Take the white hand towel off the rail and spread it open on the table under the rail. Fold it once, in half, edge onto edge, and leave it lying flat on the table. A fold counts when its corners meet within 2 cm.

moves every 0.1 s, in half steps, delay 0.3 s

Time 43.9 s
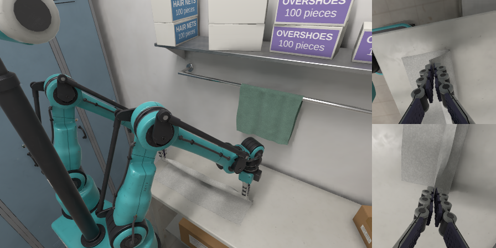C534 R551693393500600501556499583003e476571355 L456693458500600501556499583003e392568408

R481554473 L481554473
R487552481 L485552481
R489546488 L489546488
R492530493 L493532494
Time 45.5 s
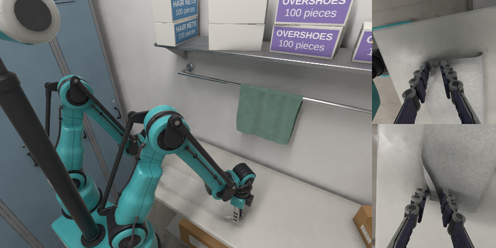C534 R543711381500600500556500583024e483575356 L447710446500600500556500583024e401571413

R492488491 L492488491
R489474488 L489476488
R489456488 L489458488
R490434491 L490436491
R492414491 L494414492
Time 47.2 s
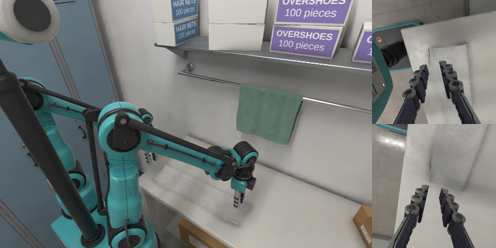C534 R541683378500600500557500583024e460566346 L446683444500600500556500583024e375564395

hold
hold
hold
hold
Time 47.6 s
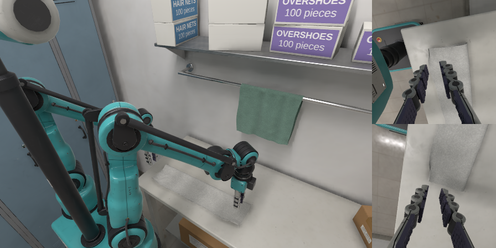C534 R541683378500600500557500583024e460566346 L446683444500600500556500583024e375564395

hold
hold
hold
hold
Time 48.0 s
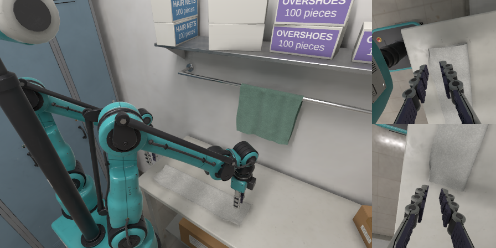C534 R541683378500600500557500583024e460566346 L446683444500600500556500583024e375564395

done
